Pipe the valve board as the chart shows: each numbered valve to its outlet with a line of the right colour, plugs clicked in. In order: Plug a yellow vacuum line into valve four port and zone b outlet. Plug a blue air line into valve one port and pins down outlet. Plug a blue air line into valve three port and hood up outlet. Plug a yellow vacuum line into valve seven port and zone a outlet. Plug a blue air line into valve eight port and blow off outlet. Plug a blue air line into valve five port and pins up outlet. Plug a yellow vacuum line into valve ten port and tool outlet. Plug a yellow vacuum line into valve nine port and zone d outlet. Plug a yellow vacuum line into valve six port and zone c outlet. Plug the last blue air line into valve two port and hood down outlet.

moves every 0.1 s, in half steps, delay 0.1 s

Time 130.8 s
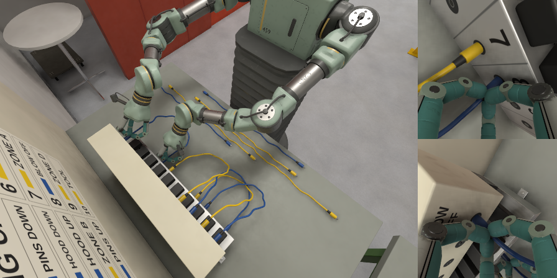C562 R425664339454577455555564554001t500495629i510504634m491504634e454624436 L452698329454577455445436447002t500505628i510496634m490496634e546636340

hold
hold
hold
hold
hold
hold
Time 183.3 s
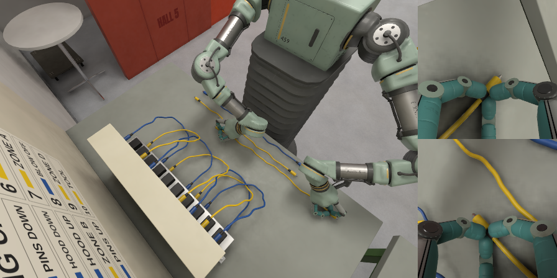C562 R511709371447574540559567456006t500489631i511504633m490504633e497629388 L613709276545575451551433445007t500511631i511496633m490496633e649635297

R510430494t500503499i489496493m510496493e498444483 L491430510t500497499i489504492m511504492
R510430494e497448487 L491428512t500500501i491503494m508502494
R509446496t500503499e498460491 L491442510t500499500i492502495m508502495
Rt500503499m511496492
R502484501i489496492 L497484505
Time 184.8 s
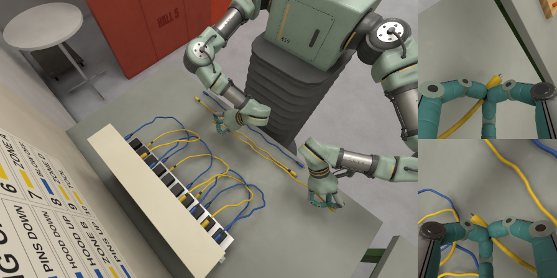C562 R507693370441575531566566465003t500493629i510504633m490503633e491615388 L601690281536575444540433437004t500508629i511496633m490497633e643626292

R421448516498438499500 L367402558502568501500e398422477
R421448516501438498500 L367404556502568501500t500499500i491503494e404432487
R419448518501438498500 L367408556502570501500m509503494
R419450518501440498500e421514634 L366410553502568501500t500498500i490504494m510503494
R423452517498440499500e428522644 L363412555502568501500
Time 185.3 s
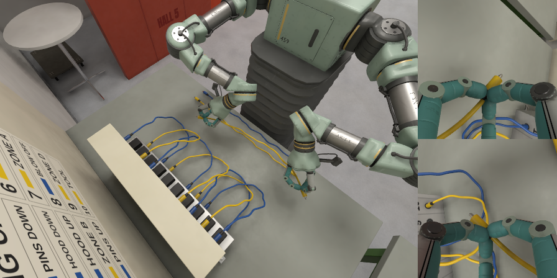C562 R493684371435576507575565492002t500493629i510503633m490503633e475613405 L576674290510575435511434425004t500508629i511496633m490497633e624612288

R430458514498442499500 L358420558502566501500t500498500m510503493
R437464512500444500500 L355432561502562501500i489504493
R444474510500446500500 L351446564500558500500t500498500
R452480508500448500500e481544627 L350456568500554500500t500497499i489504492m511504492
R463488507499452502500e486536614 L347468569500550500500i488504492
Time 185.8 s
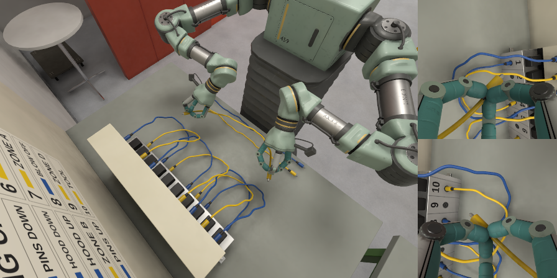C562 R477676373439577480573564525002t500493629i510504633m490503633e463618433 L544657302478577439474436428003t500507629i510497634m490497633e608609289

R470492504499454502500e493524597 L349476571499546502500
R473498501499456502500 L349482570499544502500
R473504493499458502500 L349486563499540502500e400556556
R459518475499464502500 L345490546501534502500
R444532452500472500500 L342496524501528502500e412560566
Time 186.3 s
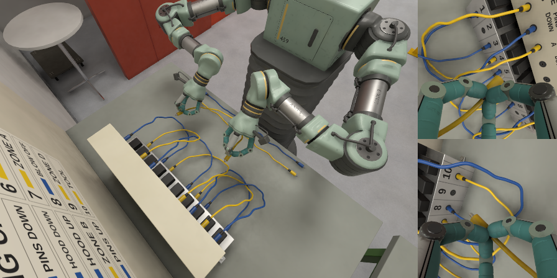C562 R470675373448577462562564546002t500493629i510504633m490504633e461623453 L513653315461577449452436440002t500507629i510497634m490497633e586615297

R427552425500482500500 L347506492499518502500e420554566
R419562408 L360514467e430542562
R426564406 L382522452499504502500
R438560415 L402524449
R452554425 L420530452
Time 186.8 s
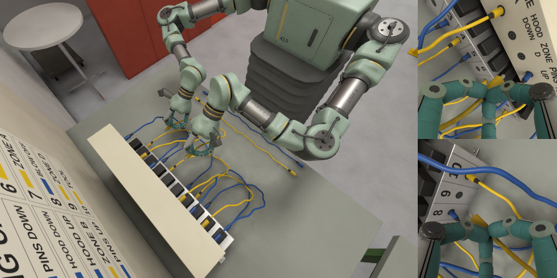C562 R456685359454577456555564554003t500493629i510504633m490504633e462626451 L482654315455577455445436446002t500507629i510497634m490497633e570624310

R458548431 L433534455
R467540444 L448532461
R476530458 L463526469
R488516476 L478516480
R495506488
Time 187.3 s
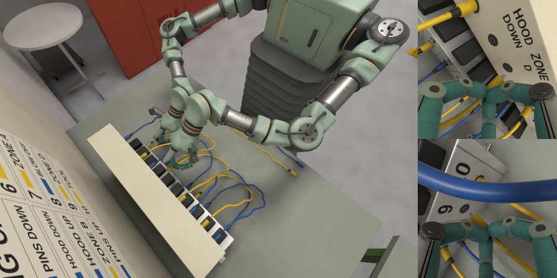C562 R447695346454577456555564554002t500493629i510504633m490504633e465631440 L468661307454577455445436446002t500507629i510497634m490497633e563625317

hold
hold
hold
hold
hold
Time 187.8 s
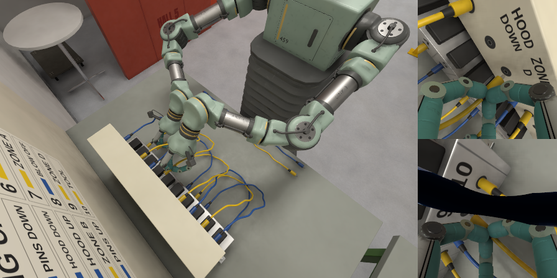C562 R446696345454577456555564553002t500493629i510504633m490504633e466632438 L466662305454576455446436446002t500507629i510496634m490497633e562625317

L504498499
R506496500 L507498498
R507494498 L509498498
hold
hold
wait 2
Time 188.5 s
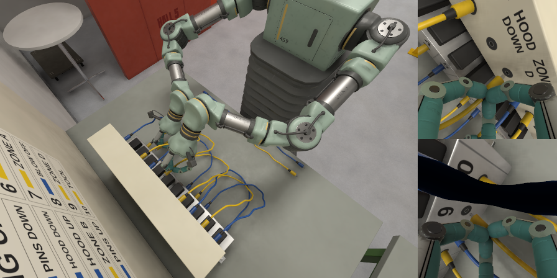C562 R447696344454577456555564553002t500493629i510504633m490504633e466632438 L467662305454576455446436446002t500507629i510496634m490496634e563625317

R501500496500498500500 L501498498
R498502493 L497502497
R497504489 L493504496
R496504484 L489506495
R496506484 L488506497
R498506485 L488504497
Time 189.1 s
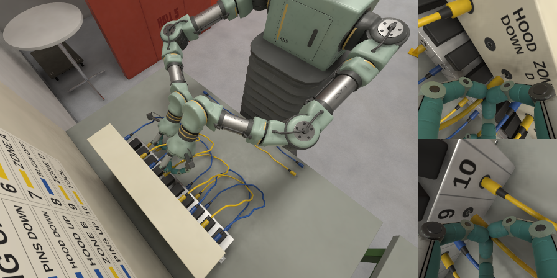C562 R446697343454577455555564554002t500493629i510504633m490504633e466632437 L466663304454576455446436446002t500507629i510496634m490496634e562625318

R497504487 L492504498
R499502489 L495504497
R498498491 L497500497
R498496493 L497496495
R495492495 L497492495
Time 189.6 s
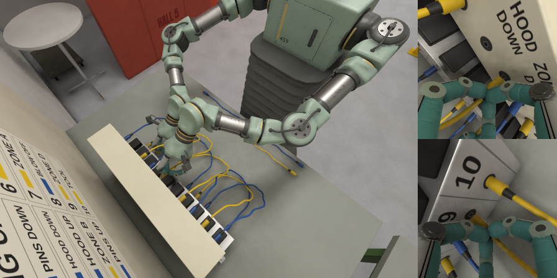C562 R445698340454577455555564554002t500494629i510504633m490504633e467633434 L463665303454576455446436446002t500507629i510496634m490496634e560625320

R493490494 L498490493
hold
L500492494
hold
hold
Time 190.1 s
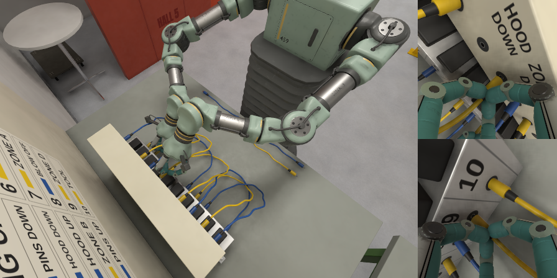C562 R444698340454577455555564554002t500494629i510504633m490504633e467632434 L462664303454577455445436446002t500506629i510496634m490496634e559624320

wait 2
R494494492t500503499i487494490m513494490 L500498494t500497499i487506490m514506490
R490494489t500507496i483491485m518491485 L494500490t500493496i482509485m518509485
R486492484i482491485 L490498485i481510484m519510484
R482492481498500501500t500507496i482490484m519490484 L487498480t500493495
R484492483i481490484
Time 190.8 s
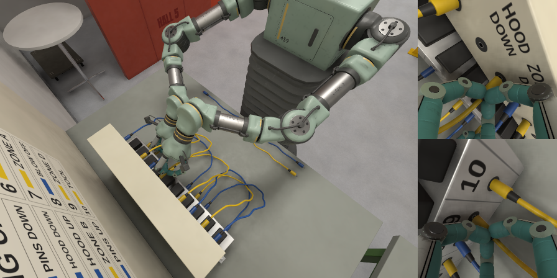C562 R444698339455577455555564554002t500496628i510505633m490505633e467632433 L462664303454577455445436446002t500505628i510495634m490495634e559624321

hold
R496494493i481489484 L500498494t500494496i481511483
R501496498 L505498497
R506496502 L510498503
R509498506 L513498507
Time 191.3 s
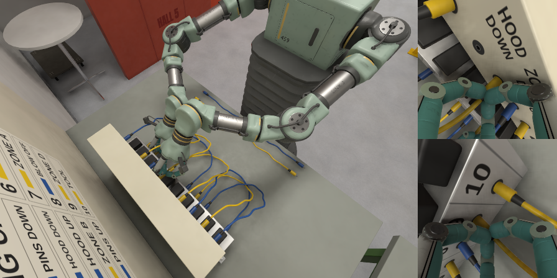C562 R443697338454577455555564554002t500496628i510506634m490506634e468632432 L461664302454577455445436446002t500504628i510495634m490495634e558623322

hold
R509496505
hold
L509496505
hold
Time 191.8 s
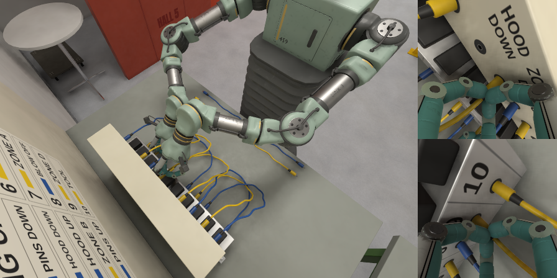C562 R443698339454576455555565553001t500495629i510505634m490504634e467632433 L461664302454576455446436446002t500506629i510497634m490497634e559624320

hold
R509496505t500506497i483491485m518491485 L509496506t500494497i482508485m518508485
R511496507t500501500i490495491m511495491 L512496509t500499500i489504491m511504491
R514494510t500491503i501502497m499502497 L515494512t500508503i501497497m499497497
R517490513t500493503i501503498m499503498 L517490515t500507503i501496498m499496498
R520478518t500487503i507507499m493507499 L522476518t500512503i507493499m493493499
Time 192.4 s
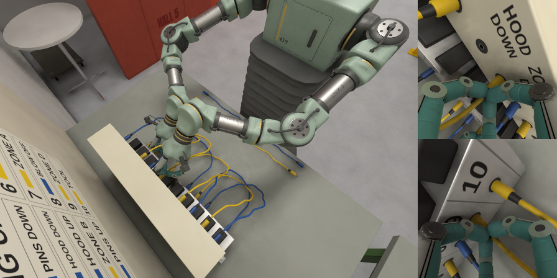C562 R443698339454576455554565553003t500492630i510503633m490503634e467632434 L462664303454576455446436446003t500508630i510497633m490497633e560625320

R523466523499500502500t500492501m493506500 L527466522t500508501i507494500
R529456539491500510500t500496500i505503500m495503500 L550460524t500504500i505497500m495497500
R540452560482500520500m499501500 L576462526m499499500
R562448585471500532500 L609462535
R584442603463500538500i500499500 L632462548
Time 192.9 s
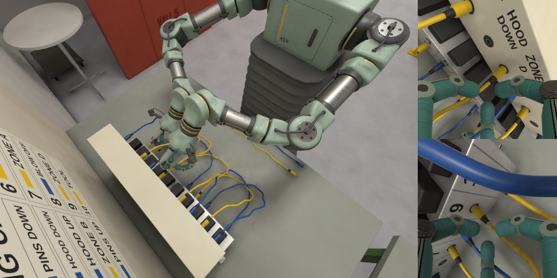C562 R448692345451573452552568551022t500481632i516510632m484510632e465631441 L469659307454576455446435446022t500519632i516490632m484491632e564624316

R605440613461500539500 L645464555
R608440609464502536500 L638470555
R583456578474502526500e513528551 L601480539i499500500
R549474542e494488509
R517488513494500507500e479456478
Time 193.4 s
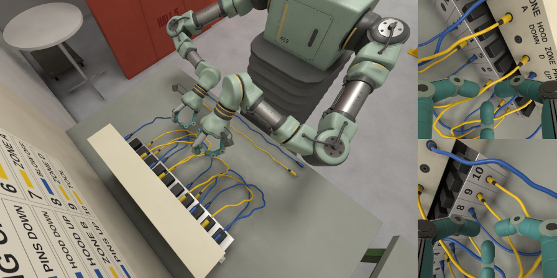C562 R465681365437547438533588533021t500481632i517509632m484510632e468641461 L494653317453576455446435447021t500518632i516490632m484490632e578625305

Re474442464
Re475440460
Re478438457
Re481438456
Re484438452 L505496503
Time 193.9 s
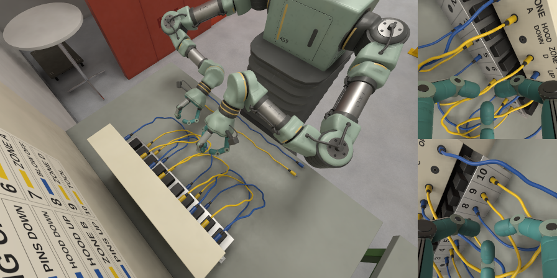C562 R467679366436543437531590530021t500481632i516509632m484510632e464632456 L496653317454576455446436446021t500518632i516490632m484490632e578624304

R504498501e485436446
R512498516501506498500t500498500i501501500m498500500e490456458 L528506503500496500500t500502500i502499500m498499500
R530494543502512499500e500496484 L573516507500488500500
R539496564506522493500e507528504 L616534506500478500500
R537502570512532485500 L644552503498468499500
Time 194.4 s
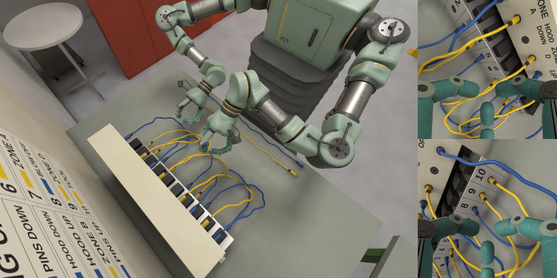C562 R468679369435544438532590530023t500480632i517509632m483510632e462622448 L499653318455576454447436445024t500520632i517490632m483490632e580624303

R528510565519538476500 L654566497498460499500
R519514559523540469500 L657574494500456500500
R518518558521546466500 L653576493500452500500e543464472
R519520559518554465500 L647576493500444500500e514436479
R525522561512562470500e510518463 L640572496498436499500e479420492
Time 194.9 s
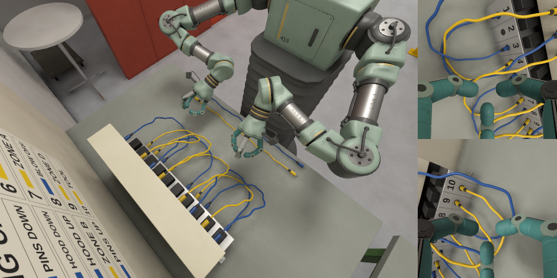C562 R473682382430560460552580529024t500480632i517510632m482510632e463629450 L528666317467576444462435434025t500520632i518489632m482489632e592623297

R532524560509568475500e503488433 L632568500499426498500
R535524557505572481500e499442396 L623562506499420498500
R535522555504578486500e499406371 L609556510499416498500
R533518556502582492500e508400370 L598552512498414499500
R533516556501584496500 L587546515498412499500
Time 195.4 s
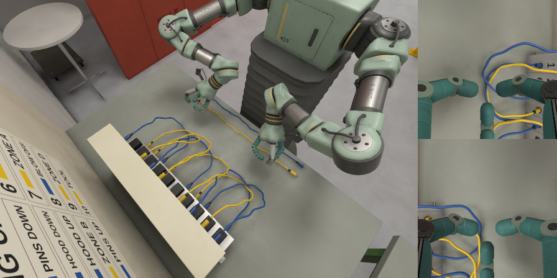C562 R478687393432573491573568508024t500480632i517510632m482510632e464625437 L552679317493576435492435425025t500520632i518489632m482489632e585610297

R533514554502584499500 L580542517498412499500
R534516552502584501500 L573538520499414498500e492520508
R531514548502580501500e513492466 L567536520499418498500e509526498
R528514543501572502500e506504487 L563534519499426498500e518532494
R524512533502560501500 L552528516498438499500
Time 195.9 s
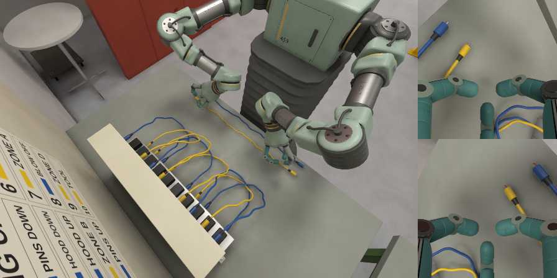C562 R485691406442575532565567464024t500480632i517510632m482510632e467614420 L571689321534575443538433436025t500520632i518489632m482489632e579610301

R520510526502544501500 L541520511500454500500
R514504518500528500500 L525512507500470500500
L515504504
L507500504
R501498502 L503498503
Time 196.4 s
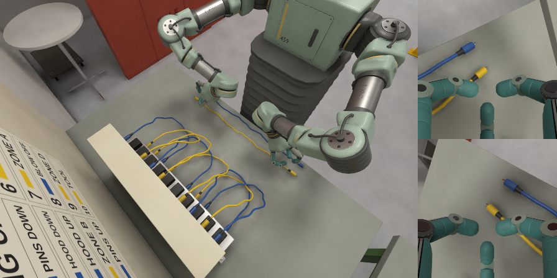C562 R489694411453574548551567447024t500480632i517510632m482510632e468615419 L579693323551574456556433452025t500520632i518489632m482489632e582613299

hold
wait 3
R499498502 L499498502
hold
hold
R501498502
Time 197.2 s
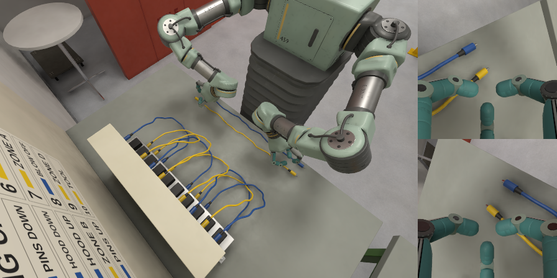C562 R489694412454574549551567446024t500480632i517510632m482510632e468615420 L579693323551574456556433452025t500520632i518489632m482489632e582613299

L501498502
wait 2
R498508506 L504508499500502500500
R495520511500498500500 L510520494500504500500
R484540521500496500500 L519542484500510500500
R478556527500494500500 L527558478500512500500
R478564529500494500500e497566551 L529566477500512500500e548568492
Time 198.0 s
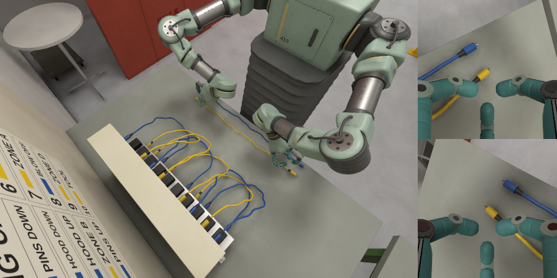C562 R488696412454574548552567447024t500480632i517510632m482510632e467617421 L579695323551574456555433451025t500520632i518489632m482489632e583616299

R483564524e500566546 L524564480500510500500
R490554516e505558535 L516552486
R495542509 L510540492
R499526504 L505524497
hold
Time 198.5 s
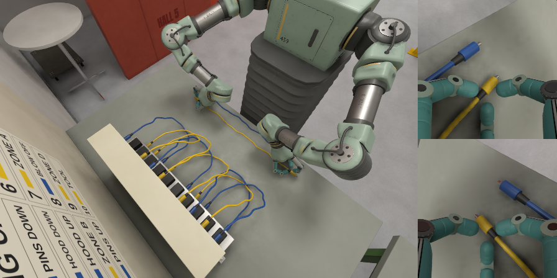C562 R484708417452574547553567448024t500480632i517510632m482510632e467629429 L584708318548574453552433447025t500520632i518489632m482489632e591627298

Rt500505500i497500501m503501501 L504508499t500496500i497501501m503500501
Ri496501501m504501501 Lt500495500m504500501
Rt500505500i496501501 Lt500495500i496500501m504500501
Rt500504500i496501501m505501501 Lt500496501i496500501m504500501
Rt500504500i496501501m504501501 Lt500496501i495500501m504500501
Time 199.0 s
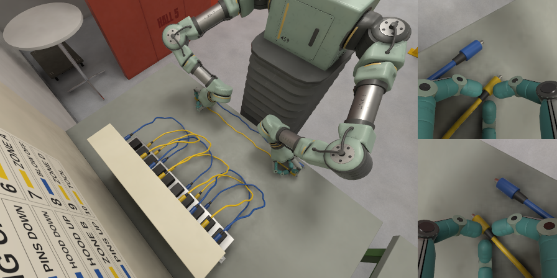C562 R484709417452575546554566448017t500484632i516506632m484506632e467630430 L584709318547575453552433447018t500516632i516494632m484494632e591628298

Rt500504500i495501501m505501501 Lt500496500i495500501m505500501
Rt500499500i495501501m505501501 Lt500500499i495500501m505500501
Ri495500501m505500501 Lt500501500i495501500m505500500
Ri495499500m501502500 Lt500500499i498499499m502499499
Rt500501499i497501498m503501498 Lt500497499i495500497m505500497
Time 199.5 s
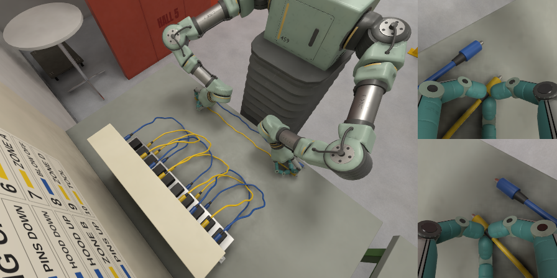C562 R484710417452575546553567448008t500486632i511503633m489503633e468630430 L584710318547574453552433447008t500513632i511497633m489497633e591628299

Rt500504498i494500496m506500496 Lt500495497i493501495m507501495
Rt500507496i491498493m510498493 Lt500494497i492501495
R501500504 L504500501i491502494m508502494
R501490502 L501492502i491502493m509502493
R501476502t500504499 L501478504i490503493m510503493
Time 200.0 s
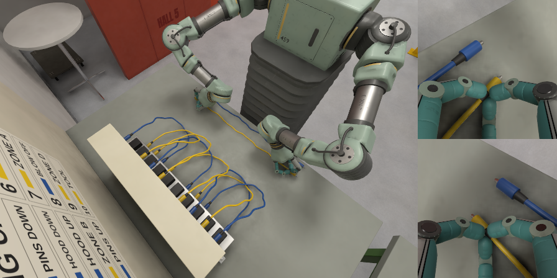C562 R484710417452575547553567448007t500488630i510503633m489503632e468630430 L584710318547574452552433447007t500511630i511496633m489496633e591628299

R504454499t500503500m510497494 L496456507
R507434496i490497494 L494434509t500498500i489504492m511504492
R512430495 L493428511
R512436495i490496493m511496493 L494436509
R509458496 L496458507500500500500e490468497
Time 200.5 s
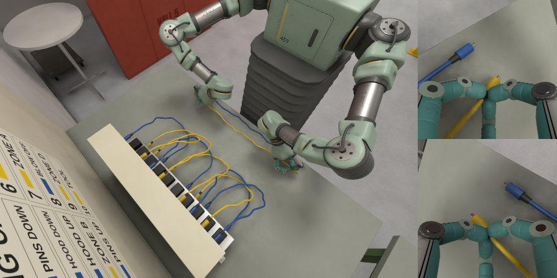C562 R485702416452574547553567448003t500492629i510503633m490504633e466622427 L583702319547574452552433447006t500510630i511496633m489496633e588621298

Ri489496493 Le496486499
L499490502
R502496501
hold
Lt500499501i488503491m511503492
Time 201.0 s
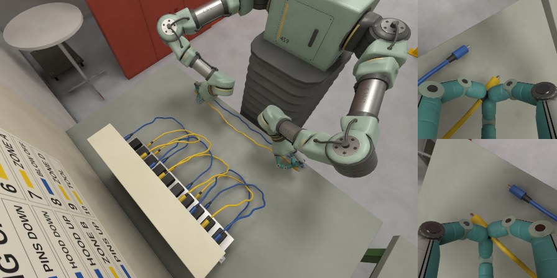C562 R486697416452574547553567448003t500492629i510503633m490503633e466618425 L582697320547574452552433447006t500510630i511496633m489496633e587616297

R501492498500496500500 L498496501500504500500
R496486493500490500500 L489492501500510500500
R488470484500478500500e496490507 L471482499500522500500m512503492
R476454473498464499500e490476516 L449472497499536502500
R464434464498448499500e485462525 L424460496501552502500t500495497i490505493m511504493
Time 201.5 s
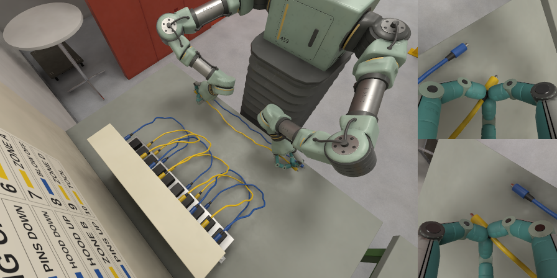C562 R485695414450574545555567451003t500492629i510503633m490503633e466616425 L580696319545574450550433445006t500510632i510495633m489496633e586616298

R451418452498434499500e481456540 L404450495501566502500
R445404444498426499500 L390442493502576501500e484484506
R443398435499422498500 L384440492502582501500i489504493
R443396433499420498500t500503499i489496492e477474593 L382442491502584501500
R446398432499418498500e480490604 L384444492501584502500e521508491
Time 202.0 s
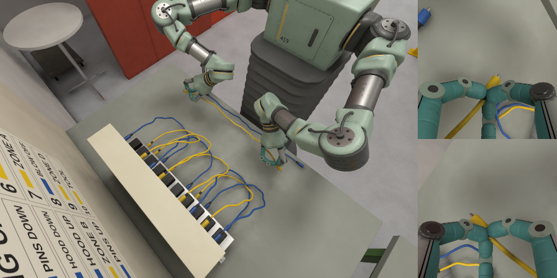C562 R475680404438576520572565477003t500492629i510503633m490503633e462608433 L561687318520575437522434428003t500508630i510496633m490497633e581611300

R446402432500418500500e485510612 L385446498501582502500
R446408432500420500500 L385450505501580502500
R444416429499422502500 L384456517502578501500
R445428419500422500500 L385464529500578500500
R447440405499422502500 L380474540500578500500
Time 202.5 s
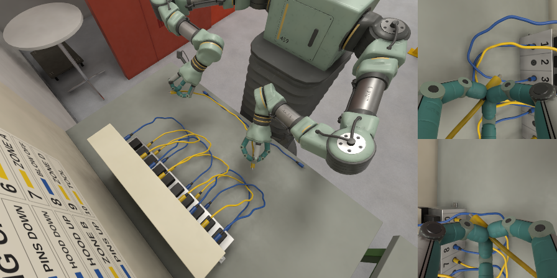C562 R464662389438577485575564518003t500493629i510503633m490503633e459609454 L536677317484577438480436426003t500507629i510496633m490497633e585616298

R447458387499426502500e504534518 L370490546499574502500
R445474372498434501500e505536483 L363510534499566502500e485576531
R442490360498452501500 L365536501499548502500
R441502358498470499500 L374554469499530502500
R446512370 L388562447
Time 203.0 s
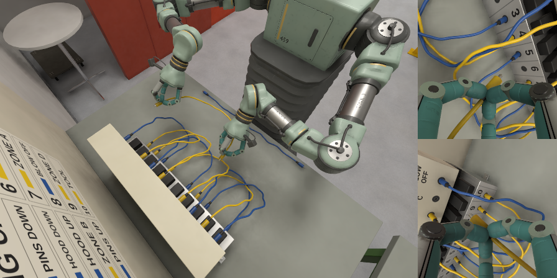C562 R453653367451577459558564550003t500493629i510503633m490503633e460615457 L510676324458577452448436443003t500507629i510496633m490497633e584629302

R453520388 L398562446
R462524409 L410556457
R466528427498498501500 L417550472501502502500
R469530438 L419544485
R470532449 L423540492
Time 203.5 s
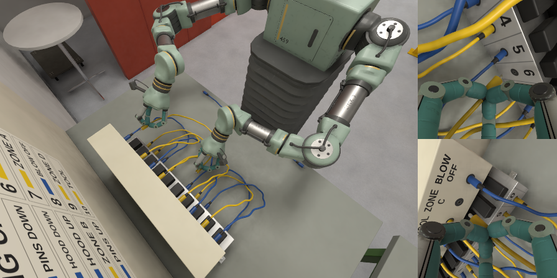C562 R442657344454577455555564554003t500493629i510503633m490504633e462618441 L488688315455577454445436447003t500507629i510496633m490496633e577635309

R476526458 L435532497
R483518469500500500500 L454524500
R493508481 L475512500
hold
hold
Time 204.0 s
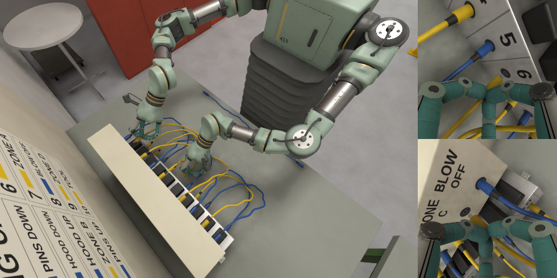C562 R437662336454577455555564554003t500493629i510503633m490504633e464621433 L476694313454577455445436446003t500507629i510496633m490497633e569636317

R504496501
hold
hold
hold
hold
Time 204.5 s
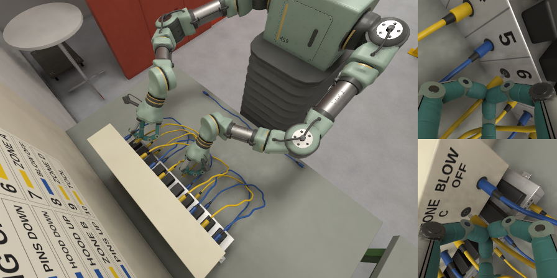C562 R437662336454577455555564554003t500493629i510503633m490504633e464621433 L476695313454577455445436446003t500507629i510496633m490497633e568636317

hold
hold
R503498497
R502502492
R500504485 L498502499
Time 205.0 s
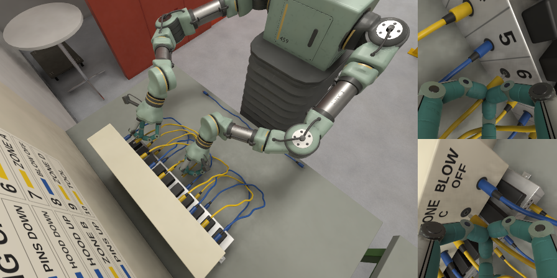C562 R437662336454577455555564554003t500493629i510503633m490504633e464621433 L475695313454577455445436446002t500507629i510496633m490497633e568636317

R500508484 L494506498
R500506484 L490510497
R500506485 L488510497
R499504489 L488510497
R499504489 L488508497
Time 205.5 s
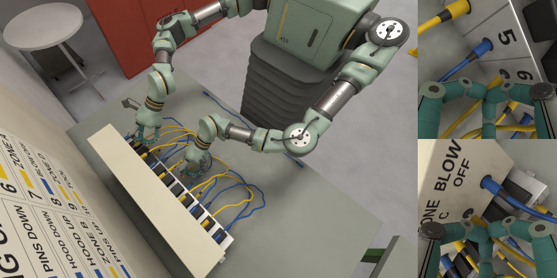C562 R436664333454577455555564554003t500493629i510503633m490504633e465622430 L474696313454577455445436446002t500507629i510496633m490497633e567637318

L490508497
R500496494 L492506498
R499492496 L495504497
R500490494 L495500495
R497488495 L496496493
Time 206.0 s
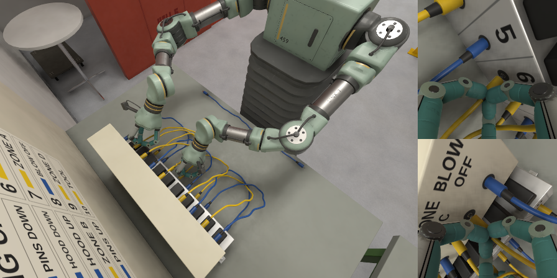C562 R436665331454577455555564554003t500493629i510504633m490504633e466622429 L471698312454577455445436446002t500507629i510496633m490497633e565637321

R497488495 L496494493
L496494493
hold
hold
hold
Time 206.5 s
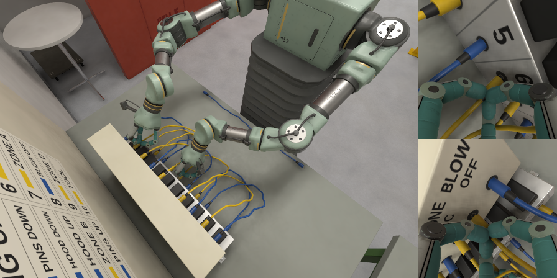C562 R435664331454577455555564554003t500493629i510504634m490504633e466622428 L471698312454577455445436446002t500506629i510495633m490496633e565637321

R495494495t500503498i487494490m514494490 L496494491t500497499i487506491m513506491
R492494492t500507496i482491485m518491485 L495492486t500493497i483509486m518508486
R487494486i482491484 L490492483t500493496i482509485m518509485
R484492481t500507496m519491484 L485492479t500493496i482510484m519509484
Ri481490484 L485492479i481511484m519510484
Rm519490484
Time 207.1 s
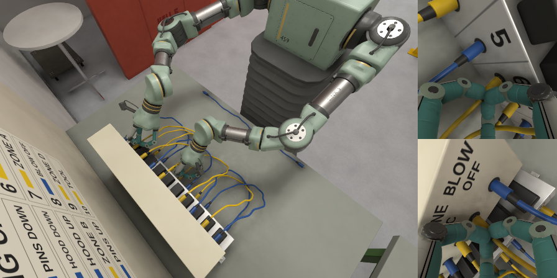C562 R434664330454577455555564554002t500495628i510505634m490505633e466622426 L470698311454577456445436446002t500504628i510494633m490495634e564637321

R497496495 L496494491
R502496501 L501496496
R507498506 L506496502
R510498509 L509498505
hold
